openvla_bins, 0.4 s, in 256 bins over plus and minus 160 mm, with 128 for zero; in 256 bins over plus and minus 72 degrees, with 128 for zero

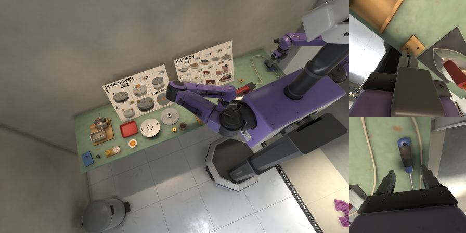R 750 -405 1273, 9 43 90, 91 -40 10, 68. L 327 -47 1150, 9 43 90, 60 -75 29, 8. Base. Camera 1108, -9 -42 -90

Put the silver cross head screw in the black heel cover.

128 128 128 128 128 128 185 149 110 112 128 128 127 0 128 128 128
